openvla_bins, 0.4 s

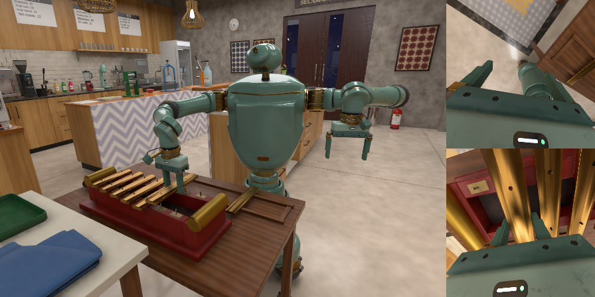R -170 138 854, 3 94 33, -86 -14 49, 45. L 434 25 869, 3 94 33, -98 -4 19, 110. Base. Camera 555, -3 -95 -32

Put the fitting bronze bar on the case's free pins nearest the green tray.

126 133 125 128 128 128 80 128 128 128 128 128 128 255 128 128 128
